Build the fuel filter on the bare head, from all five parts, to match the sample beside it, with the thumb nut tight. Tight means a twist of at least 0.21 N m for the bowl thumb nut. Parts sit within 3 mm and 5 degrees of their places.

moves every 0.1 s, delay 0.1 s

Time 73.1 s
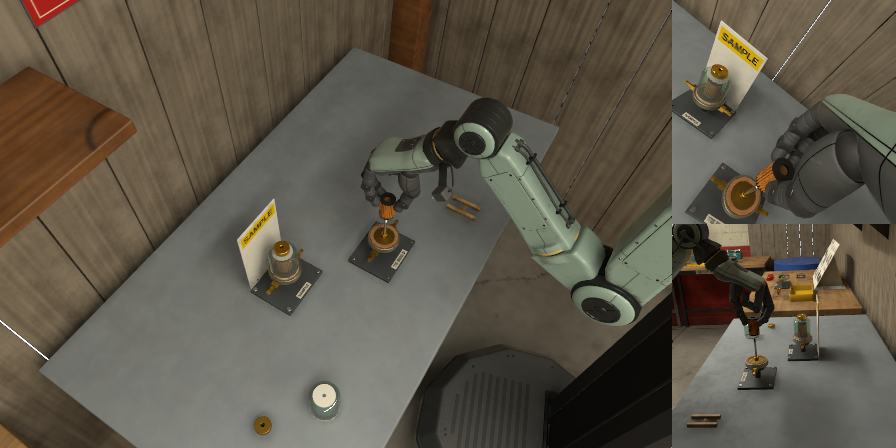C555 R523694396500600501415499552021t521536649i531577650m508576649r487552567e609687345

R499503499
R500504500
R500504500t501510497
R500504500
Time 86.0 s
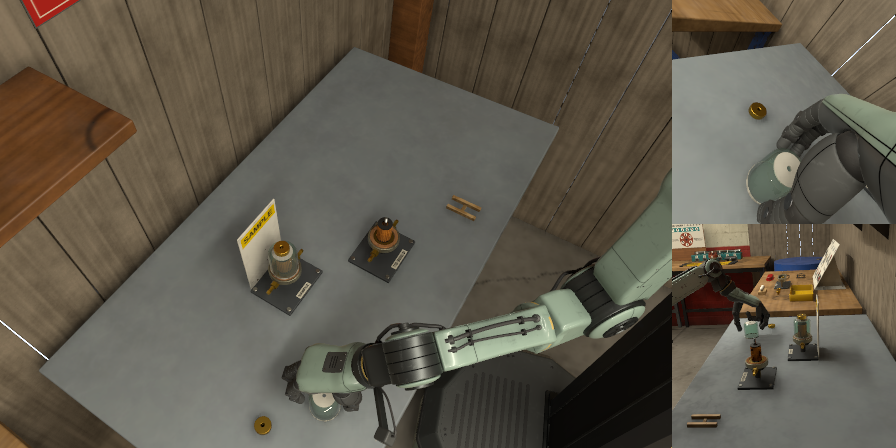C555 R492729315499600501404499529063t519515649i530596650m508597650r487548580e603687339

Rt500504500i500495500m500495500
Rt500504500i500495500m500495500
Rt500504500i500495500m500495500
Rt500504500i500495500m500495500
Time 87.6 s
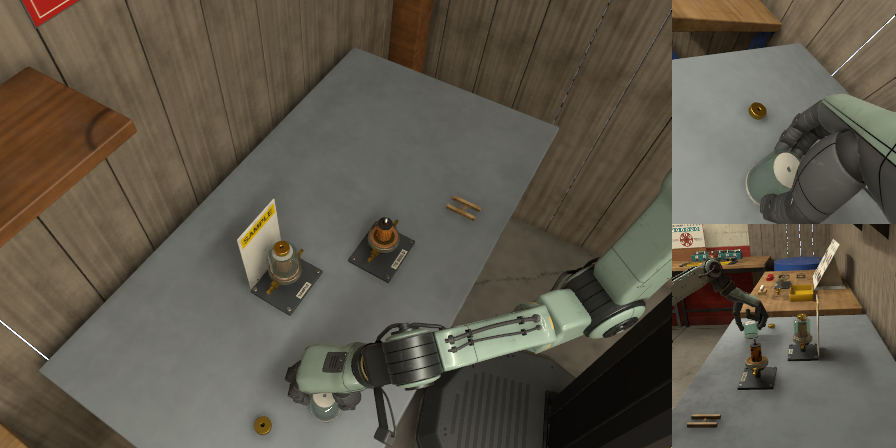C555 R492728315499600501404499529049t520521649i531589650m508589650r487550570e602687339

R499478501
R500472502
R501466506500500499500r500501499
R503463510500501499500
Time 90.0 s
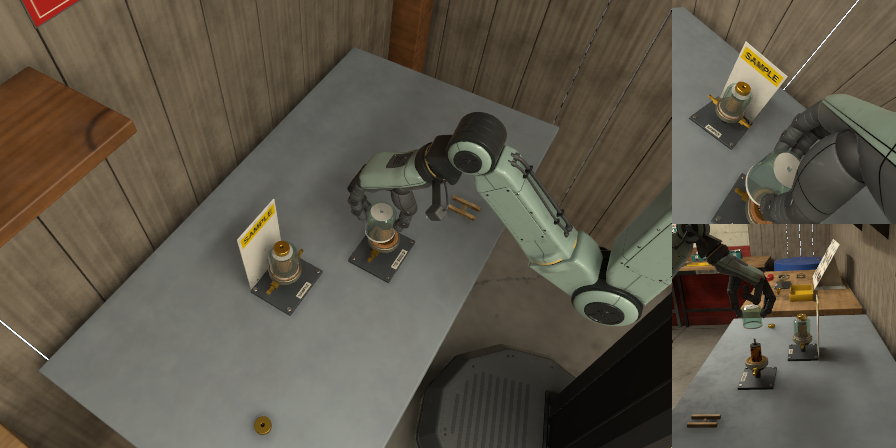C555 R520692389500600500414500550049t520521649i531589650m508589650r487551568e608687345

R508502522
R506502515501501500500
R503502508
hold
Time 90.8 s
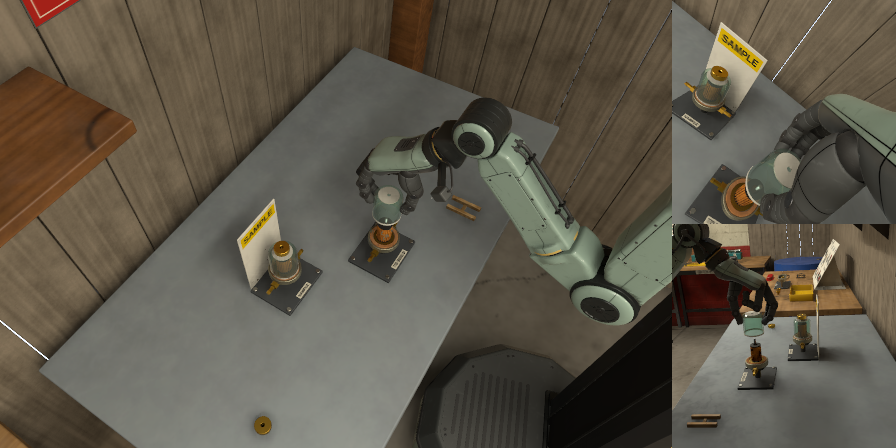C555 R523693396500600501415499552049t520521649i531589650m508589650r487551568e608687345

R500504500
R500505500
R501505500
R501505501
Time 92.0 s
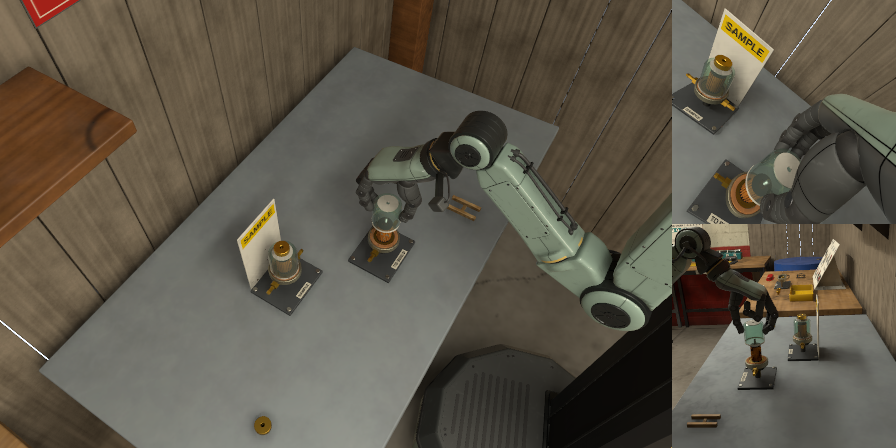C555 R523700396500600501415499552049t520521649i531589650m508589650r487551568e612687342

R500506500
R500505500
R500505500
R500505500
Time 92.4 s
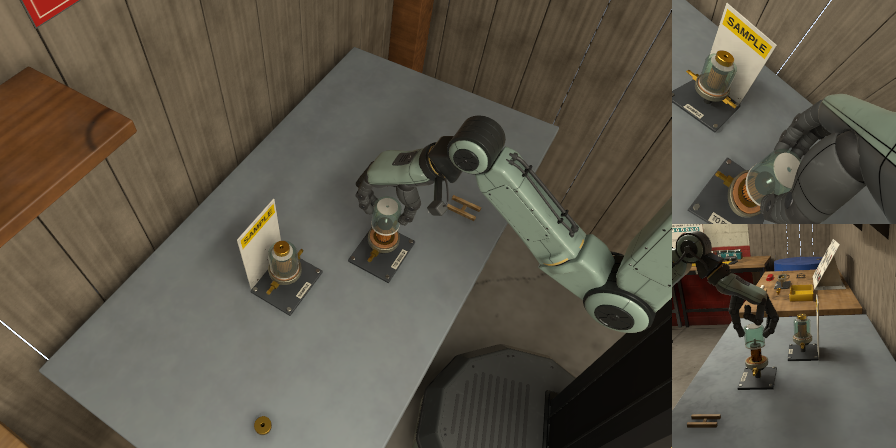C555 R523703396500600501415499552049t519521649i531589650m508589650r487551568e613687342

R500505500
R500505500
R500506500
R500506500
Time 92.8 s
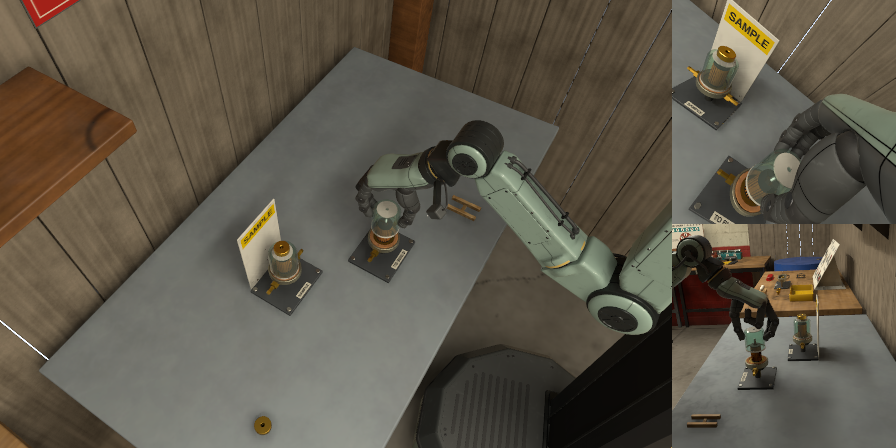C555 R523706396500600501415499552049t519521649i531589650m508589650r487551568e614687341

R500505500
R500505500
R501505500
R500505500
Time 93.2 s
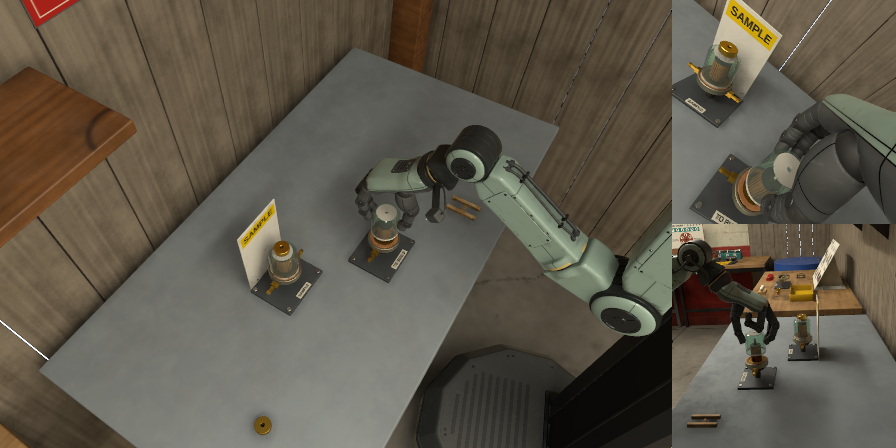C555 R523708397500600501415499552049t519521649i531589650m508589650r487551568e615687340

R500504500
R500504500
R500503500
R500502500
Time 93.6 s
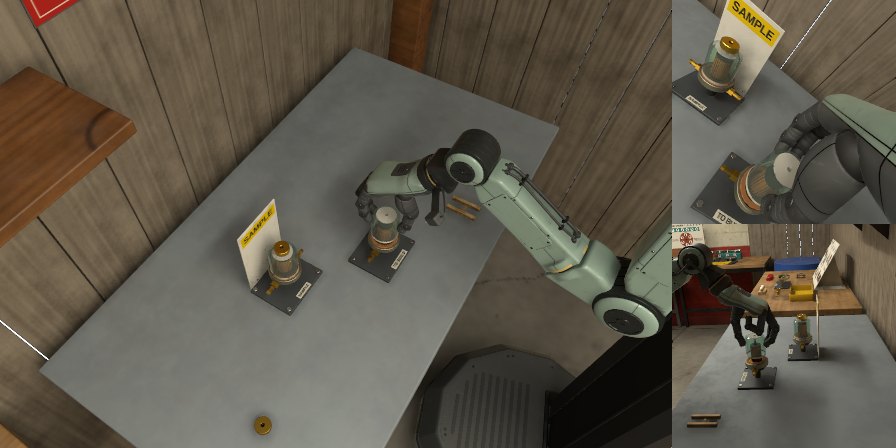C555 R523710397500600501415499552049t519521649i531589650m508589650r487551568e616687340

R500502500
hold
hold
R500500500
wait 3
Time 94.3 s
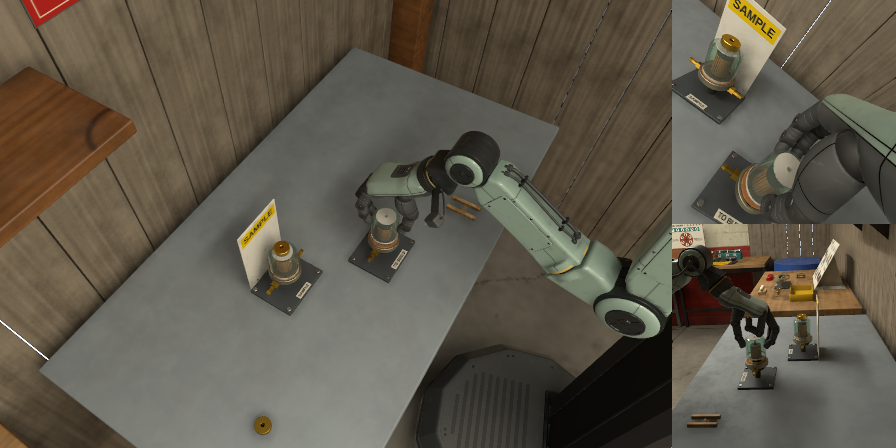C555 R523711397500600501415499552049t519521649i531589650m508589650r487551568e616687339

hold
R500500499
hold
R500501500
hold
R500502500
hold
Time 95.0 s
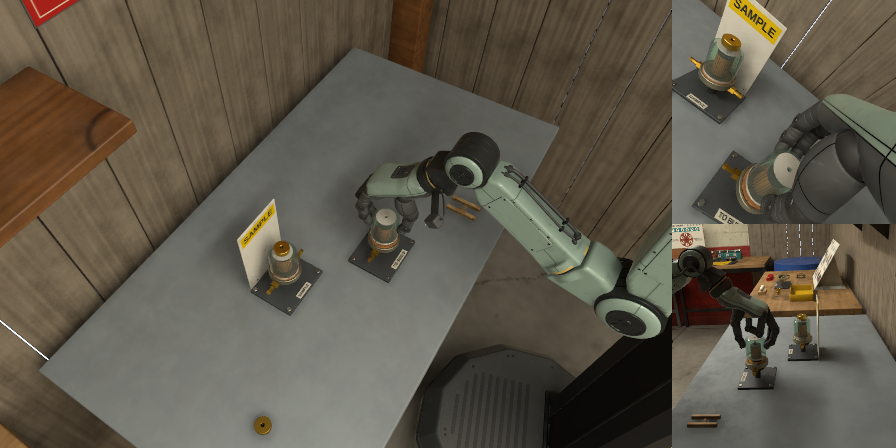C555 R523711396500600501415499552049t519521649i531589650m508589650r487551568e617687339

R500501499
R501501499
R501501500
R500501500
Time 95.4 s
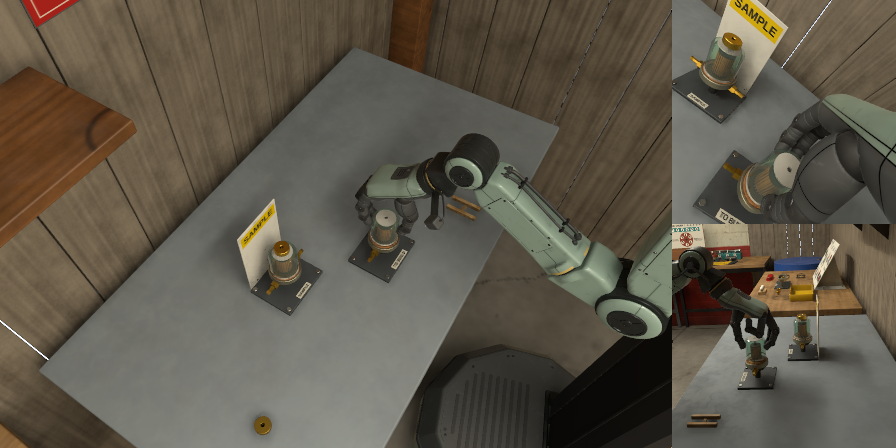C555 R523712396500600501415499552049t519521649i531589650m508589650r487551568e617687339

R500502500
R500502500
hold
R500501500
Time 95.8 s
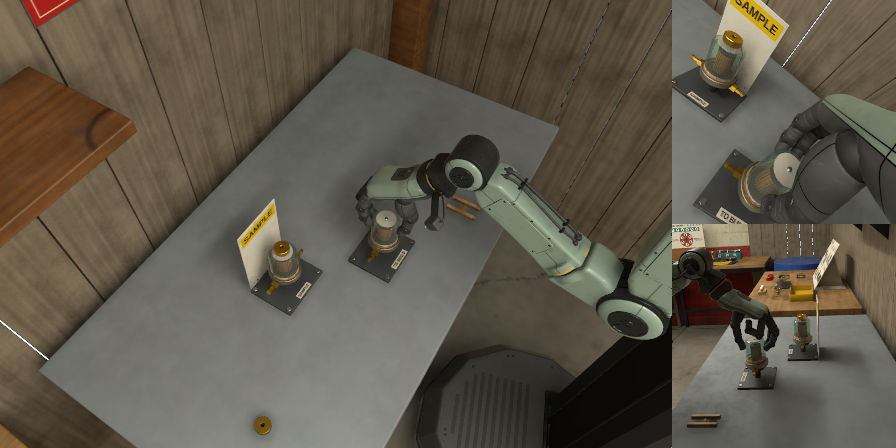C555 R523712396500600501415499552049t519521649i531589650m508589650r487551568e617687339

R500502500
hold
R500501500
R500501500
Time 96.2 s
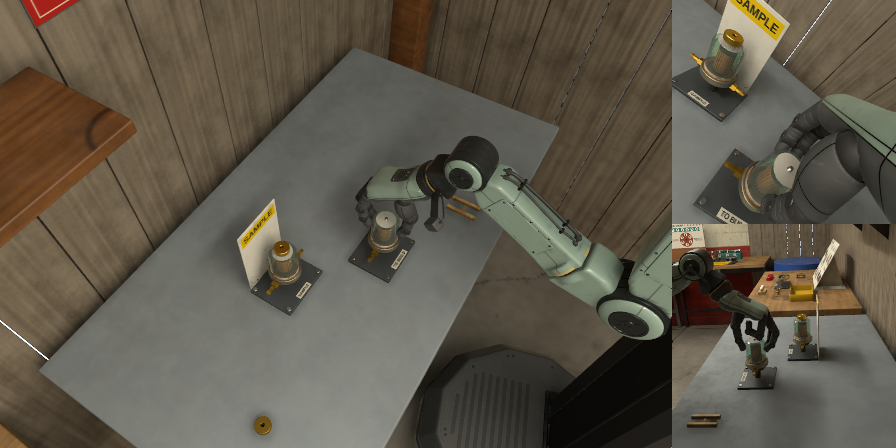C555 R523713396500600501415499552049t519521649i531589650m508589650r487551568e617687339

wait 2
R500501500
hold
R500502500t502513498m500493498
hold
R500500500
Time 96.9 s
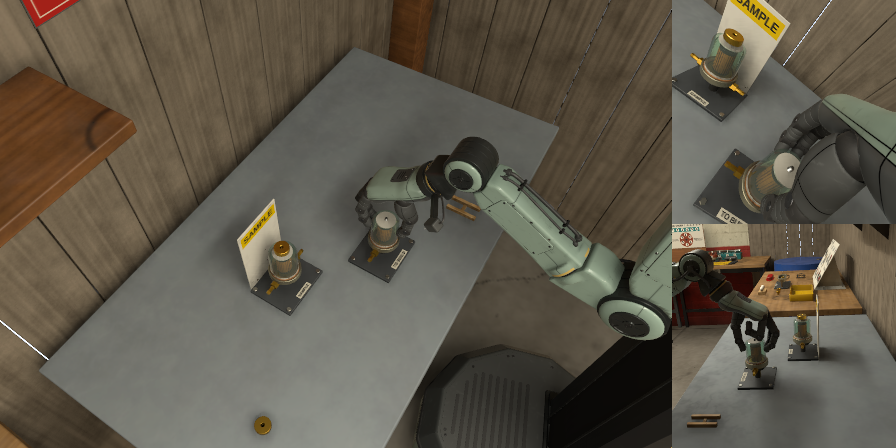C555 R523713396499600501415499552049t519521649i531588650m508589649r487551568e617687339

hold
hold
hold
hold
hold
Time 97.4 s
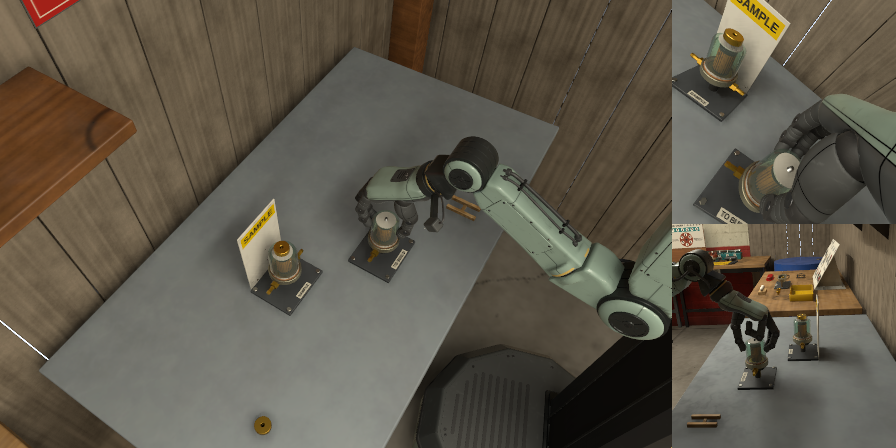C555 R523713396500600501415499552051t520519649i531589650m508589650r487551568e617687339

Rt500510499i500495500m500495499
Rt500503500i500498500m500498500
Rt500499500i500501500m500501500
hold
Ri500501500m500501500
Rt500499500i500501500m500501500
Rt500497500i500503500m500503500
Rt500493500i500508500m500508500r500499503
Rt500495500r500498507
Rt500498500i500505500r500497508
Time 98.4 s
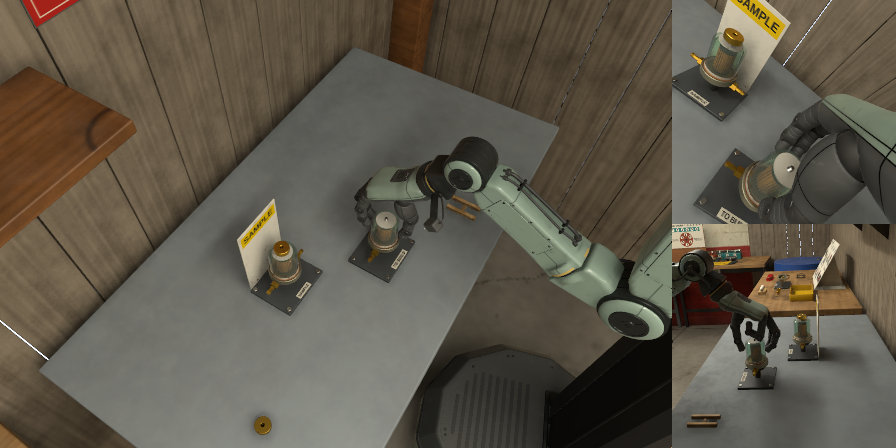C555 R523713396500600501415499552062t520514649i531595650m508596650r487551569e617687339

Rr500499507
Rr500500505
Rr500500503
hold
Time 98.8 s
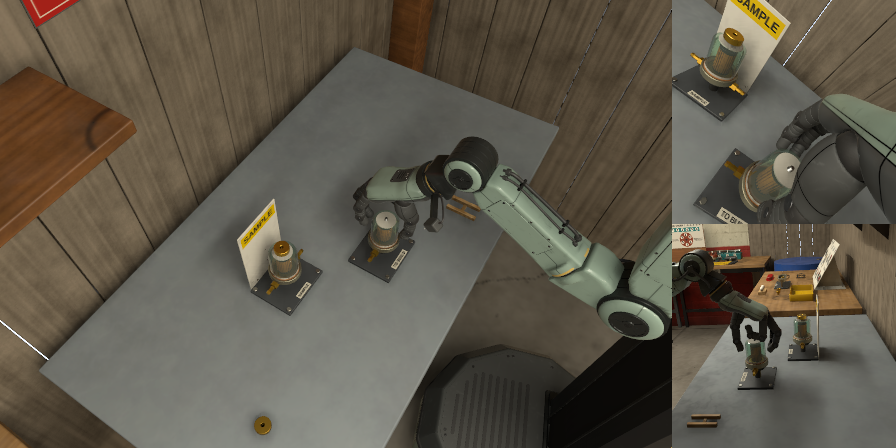C555 R523713396500600501415499552066t520513649i531598650m508598650r487549578e617687339

Rr500500501
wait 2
R500496500
R500491500
R500485500
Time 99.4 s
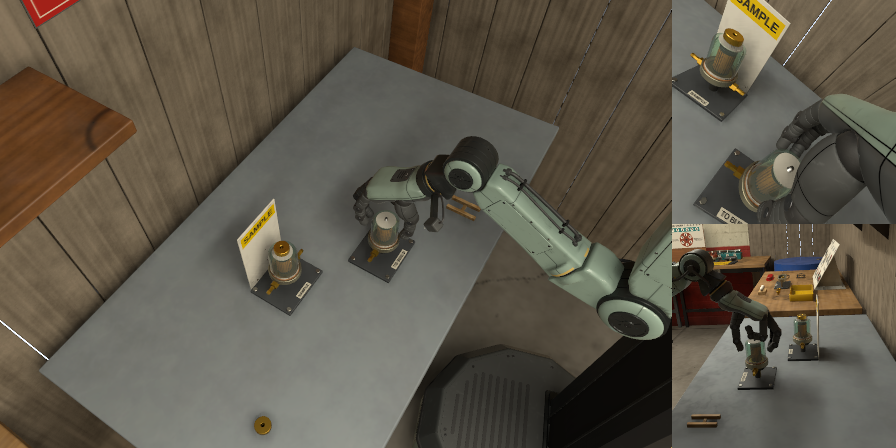C555 R523712396500600501415499552066t520513649i531598650m508598650r487549580e617687339

R500481500
R500479500
R500479500
R500483500
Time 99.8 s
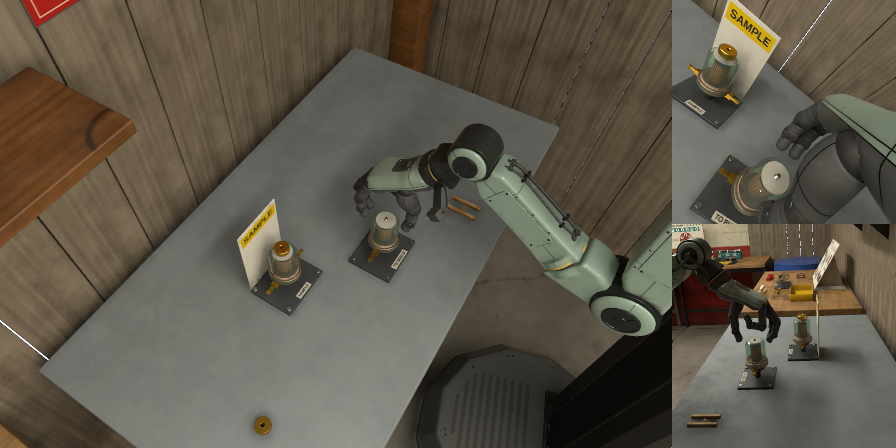C555 R523704396499600501415499552066t520514649i531598650m508598650r487549580e613687341

R500487500
R500493500
hold
hold
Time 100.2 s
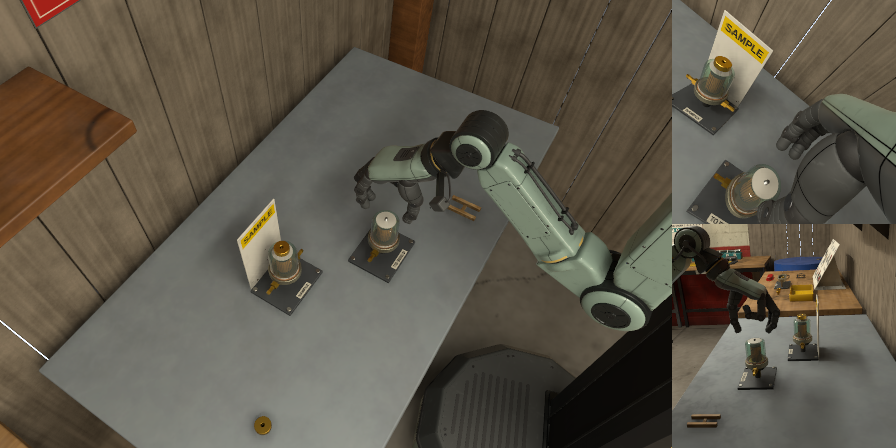C555 R523699396500600501415499552066t520514649i531598650m508598650r487549580e612687343

hold
Rt500499500i500502500
Rt499494501i497508501m499488497
Rt500484501i494517501m498465476
Rt500479500i491521499m499458454
Rt500481498i493513499m501472449
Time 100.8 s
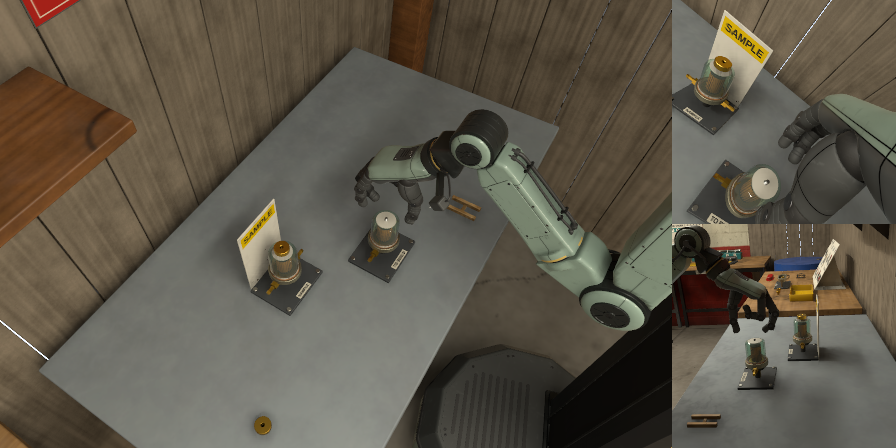C555 R523699396500600501415499552071t519502650i526612651m506571634r487549580e612687343

Rt500489498i495509498m502490467
Rm501499488
Rm500499496
hold
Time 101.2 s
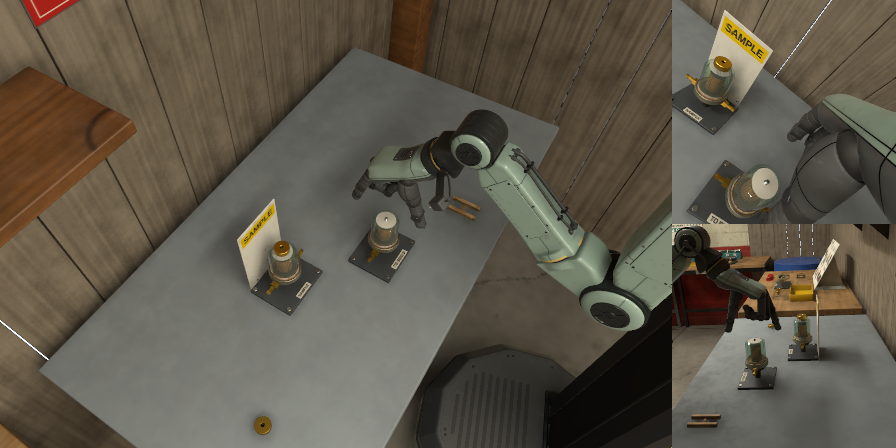C555 R523699396500600501415499552082t519487648i520624648m508553592r487549580e612687343

R499500498t500502501i499492502
R498500492t500506501i499488502
R496499485500499500500t500509501i500486501
R493500478500498500500t500511501i500489500
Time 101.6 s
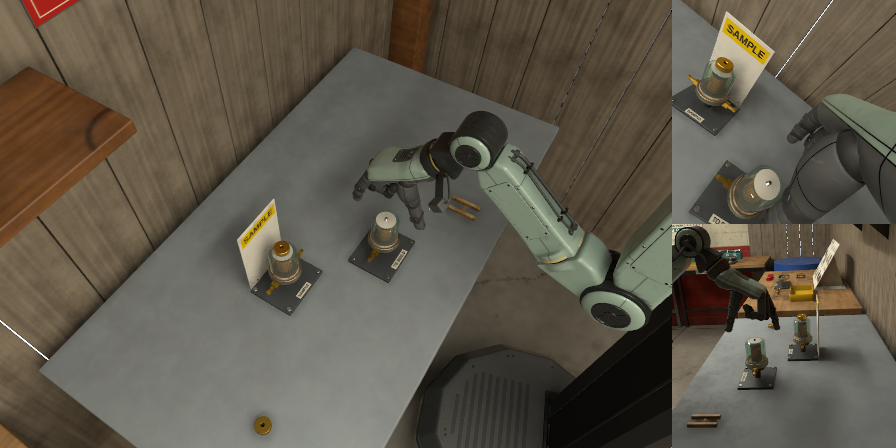C555 R522699394500600501415499552074t519490648i519615650m508552590r487549580e612687342

R491500472499497500500i500490500
R489500467499496500500t500506499i500490500
R487500464500495500500t500505498i500489500
R486500463500495500500t500507499i500489500
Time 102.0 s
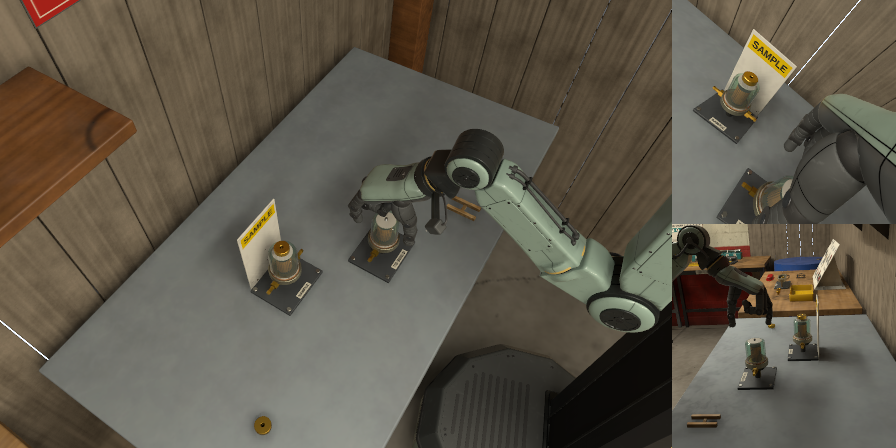C555 R518699381500600501412499547055t519502649i519601650m507552590r487549580e614687342

R485501463499495500500t500509500i500490500
R485501463499494500500t500510500i500495500
R485500464499494500500t500511500i500495500
R484499463499494500500t500511500i500496500
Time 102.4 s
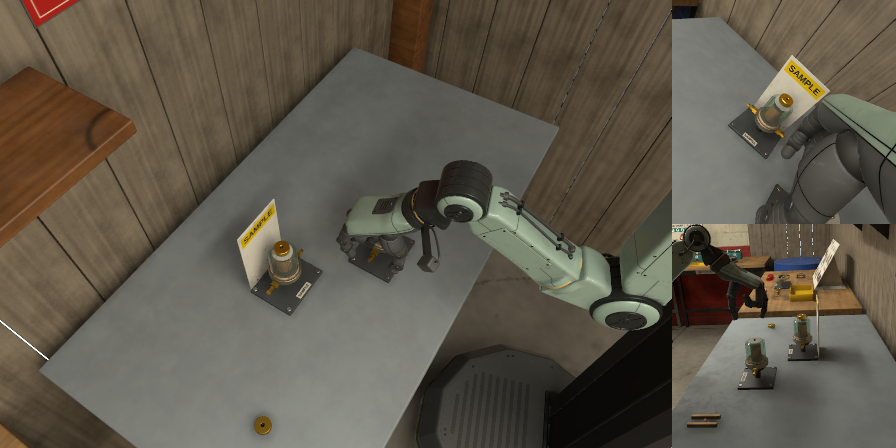C555 R511699364500600501408500540039t520513649i520591650m508552590r487549580e612687342

R484499464499493500500t500511500
R483500464499492501500t500502500i500495499m500500499r500500499
R482501465499493500500i500499500m500501500r500499500
R480502466499492500500t500501500
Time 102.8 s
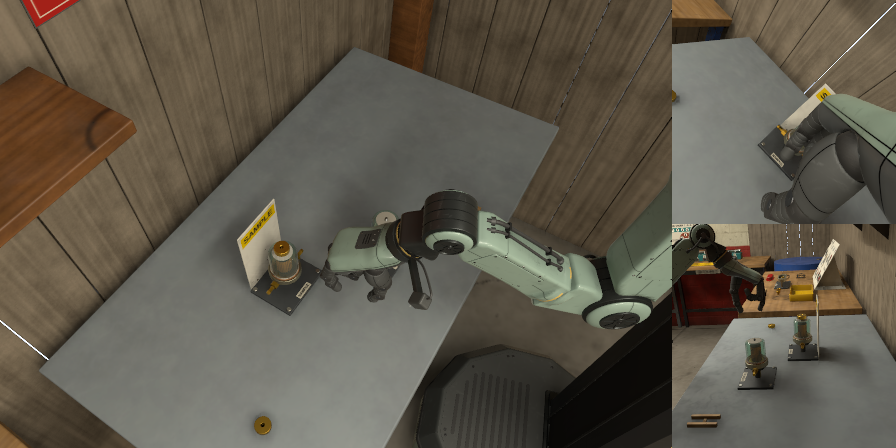C555 R503699348500600501405500530027t519522649i520586650m508552589r487549579e605687342

R478505467499491500500t500502500i500499500r500500501
R476506468499491501500t500507499i500493499m500500498r500501499
R476507469499491501500t500502500i499500500m501500500r500501500
R476509470499491500500t500501500m500500501
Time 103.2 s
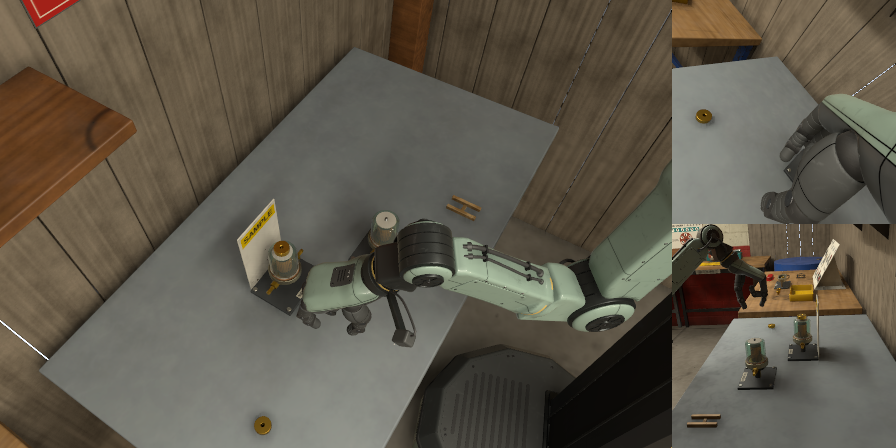C555 R493701333500600501402500517023t520526648i520583650m508552588r487549579e597686340

R475510471500491501500
R475511472500491501500i500501500
R474512473499491500500r500499500
R473514475499491501500
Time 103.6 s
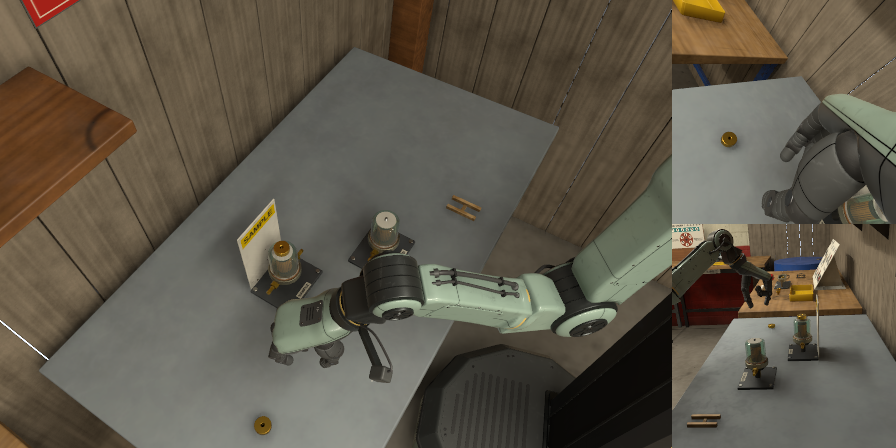C555 R482706320500600501400500504025t520525649i520587650m508553590r487549580e587684337

R474517477499491501500
R476521479499492501500
R478524483499494501500
R482525488499495501500
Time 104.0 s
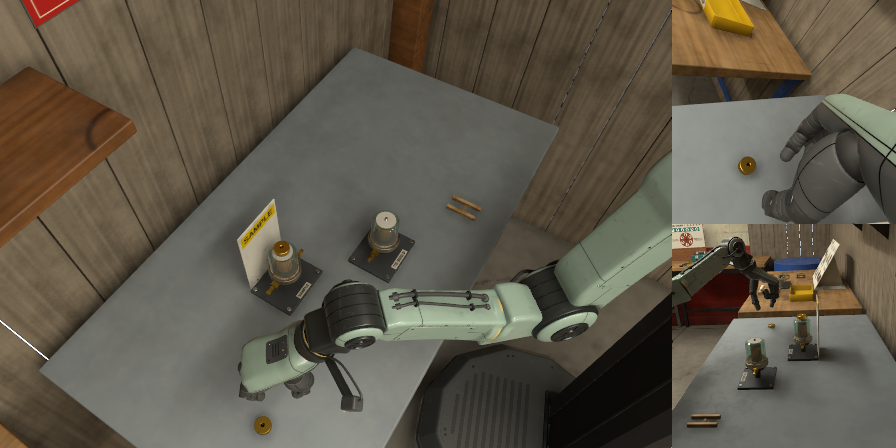C555 R471715310500600501400501491025t520525649i520587650m508553590r487548580e580682335

R486524492499497501500
R490520495500498501500
R493513497500498501500
R496506499
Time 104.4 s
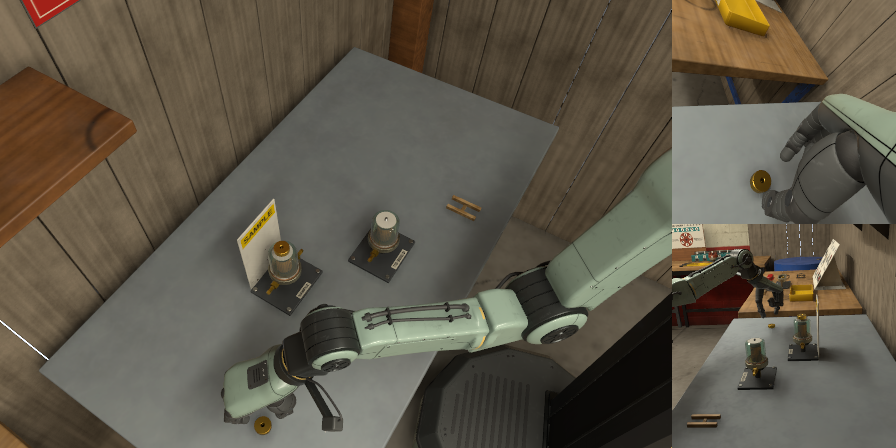C555 R465724306500600501401501486025t520525649i520587650m508553590r487548580e576681334

hold
hold
hold
hold
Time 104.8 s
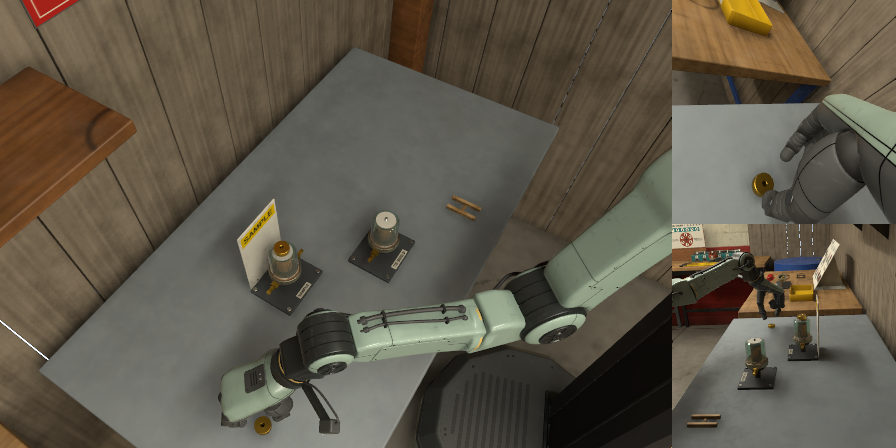C555 R464725306500600501401500485025t520525649i520587650m508553590r487548580e576681334

Rt500502500i500498500
R500502500500500501500t500503500i500497500m500500499
R500504500t500499500i500499500m500500499
R500506501t500501500i500498500m501500500
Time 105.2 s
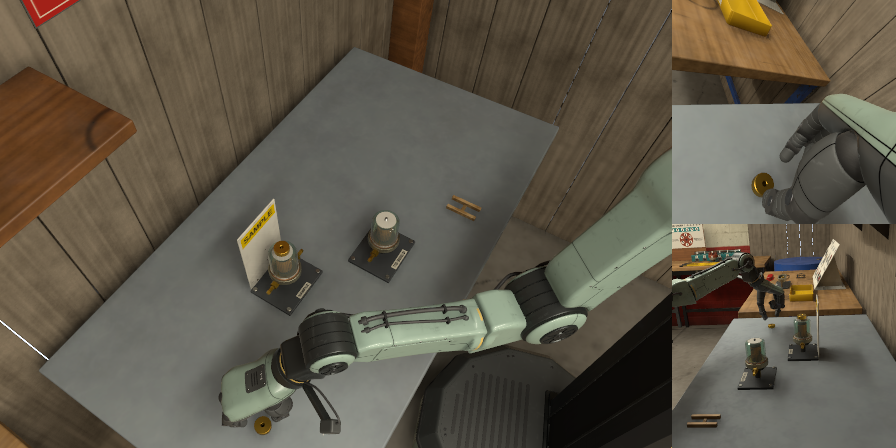C555 R464726306499600501401499485023t520527649i520585650m508552589r487548580e577681334

R500506501i500499500m500500501
R500506500
R500505500
R501505500
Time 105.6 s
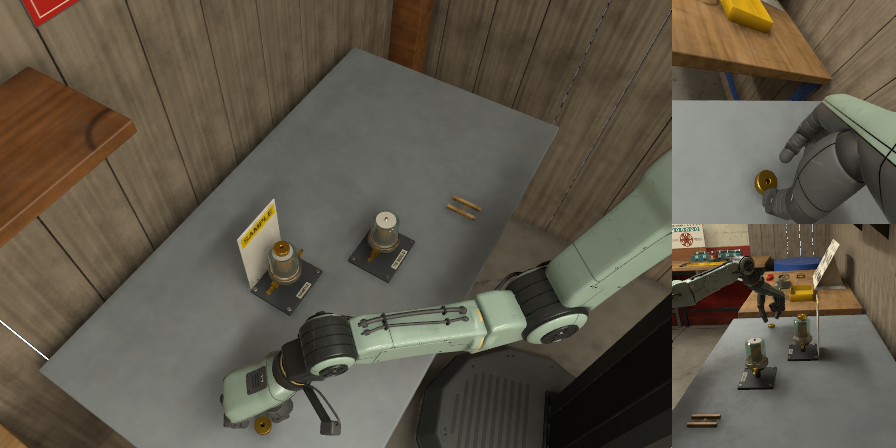C555 R464728306499600501401499485022t520527649i520584650m508552590r487548580e577681334

R501506500
R500506500
R499505500
R499505500
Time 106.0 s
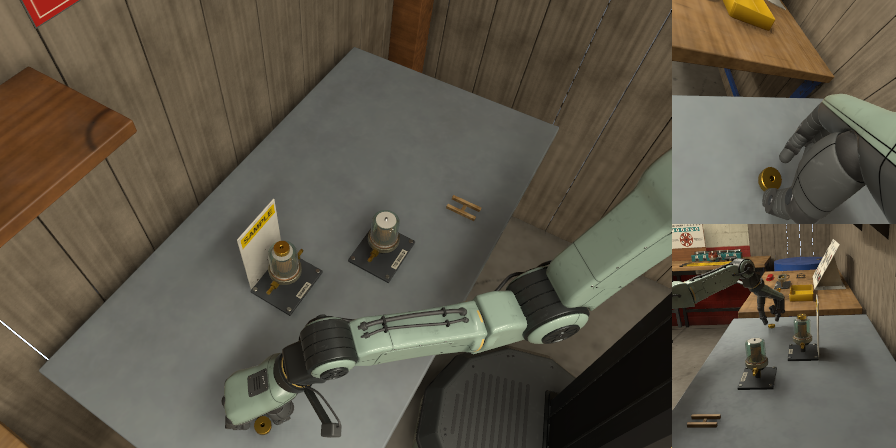C555 R464731306499600501401499485022t520527649i520584650m508552590r487548580e578681334

R500505500
R501506501
R500506501
R500505500
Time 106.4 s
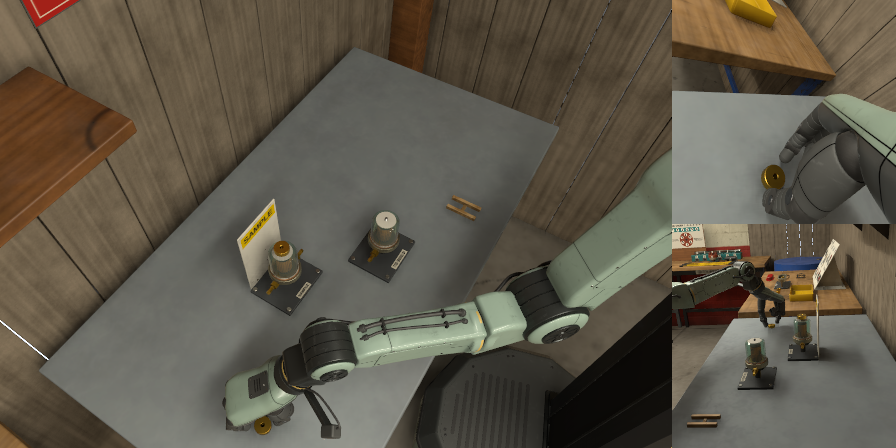C555 R464734306499600501401499486022t520527649i520584650m508552590r487548580e578681334

R500503500
R500503500
R500502500
R500501500
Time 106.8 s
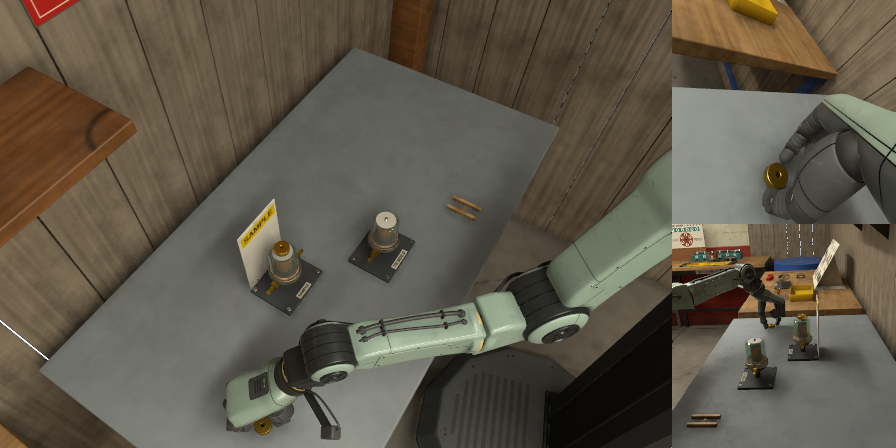C555 R464735306499600501401499486022t520527649i520584650m508552590r487548580e578681334

R501501500
R500502500
hold
R500501500
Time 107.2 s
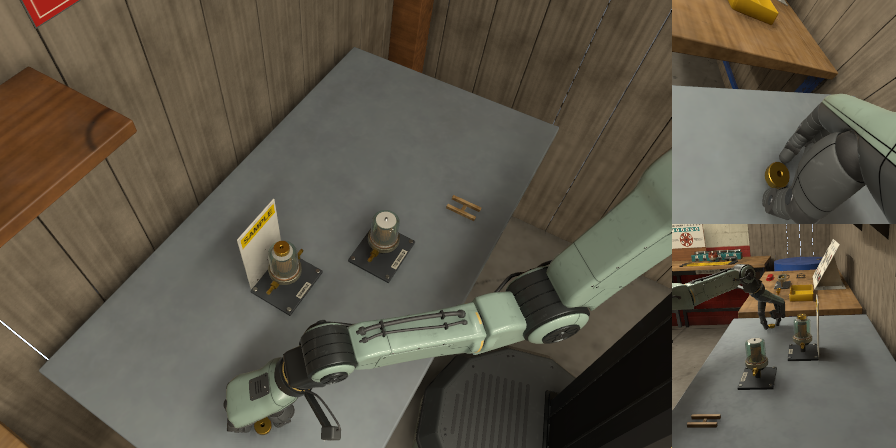C555 R464736306499600501401499486022t520527649i520584650m508552590r487548580e578681334

hold
hold
R500501500
hold
R500500500i500501500
Ri499501500
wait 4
R500500499i500499500
Rt500504500i501495500
hold
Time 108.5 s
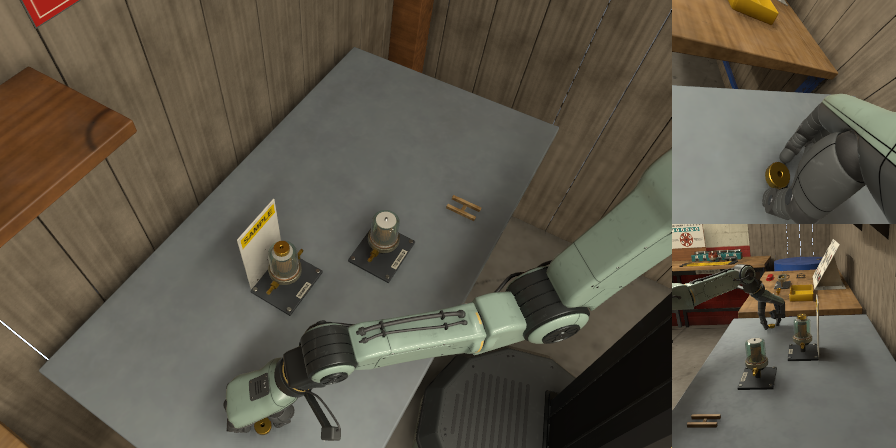C555 R464736306499600500401499486022t520528649i520585650m508552590r487548580e578681334

Rt500504500i501495500
Rt499504500i500495500
Ri500495500
Rt500501500i500495500
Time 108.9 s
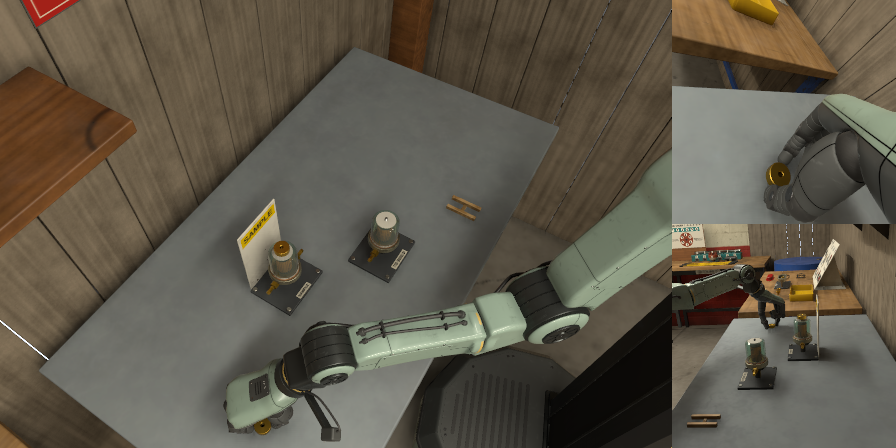C555 R464736306499600500401499486014t519532649i521579650m508552590r487548580e578681334

Rt500502499i500497499m500500499
Rt501504499i501496499m500500497r500501497
Rt501507499i501494499m500499496r500500497
R501499500t501511498i501490498m500500496r500500496
R501498500t501513497i501488496m500500496r500500497
